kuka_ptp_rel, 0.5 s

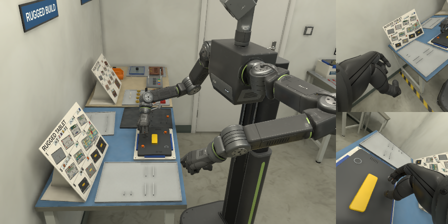R joints -1 36 -10 96 70 -67 -59, 411 -237 72, -3 7 -100, 45 89 5, 26, tips 12 20 105, 20 59 106, 5 59 106, -9 34 53, -18 33 47. L joints 70 98 -83 112 -63 45 160, 401 374 306, -13 -28 -95, -91 42 0, 26, tips 13 -13 90, 13 -66 92, 6 -36 62, -8 -34 55, -18 -32 50. Torso joints 870. Base. Camera 729 1010 875, -30 -84 -46, -95 32 3

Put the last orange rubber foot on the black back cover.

R: PTP_REL {A1 -13.86, A2 11.83, A3 9.33, A4 -2.90, A5 17.30, A6 -0.97, A7 -19.82}
R: GRIP(26.3)
R: SET_ring({ring_x 0.0, ring_y -0.3, ring_z 1.6})
R: SET_little({little_x -0.7, little_y -0.4, little_z 1.1})
L: PTP_REL {A1 -0.04, A2 -0.12, A3 -0.05, A4 -0.14, A5 0.01, A6 -0.04, A7 -0.06}
L: GRIP(25.3)
